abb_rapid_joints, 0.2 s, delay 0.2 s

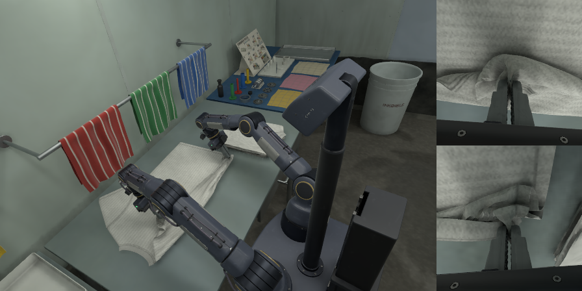R joints 6 63 -7 41 -21 104 -13, 546 -325 863, -52 -7 -85, 13 -99 0, 4. L joints -9 63 -9 46 -6 97 16, 564 149 876, -41 -5 -91, 13 -99 0, 4. Torso joints 455. Base. Camera -131 515 1772, 52 -59 -61, -80 -59 -11
T_ROB_R: MoveAbsJ [5.5,62.6,-7.5,40.9,-20.7,104.4,-12.7], vmax, fine, tool0;
T_ROB_R: g_MoveTo 3.7;
T_ROB_L: MoveAbsJ [-9.5,62.9,-8.8,45.8,-5.9,97.3,15.9], vmax, fine, tool0;
T_ROB_L: g_MoveTo 4.0;
Set_torso [455.0];
Set_base [0.0,0.0,0.0];

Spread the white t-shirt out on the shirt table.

T_ROB_R: MoveAbsJ [4.8,55.5,-7.0,49.4,-20.3,99.2,-11.6], vmax, fine, tool0;
T_ROB_R: g_MoveTo 1.1;
T_ROB_L: MoveAbsJ [-13.3,50.6,-9.2,59.7,-6.8,92.6,18.1], vmax, fine, tool0;
T_ROB_L: g_MoveTo 0.0;
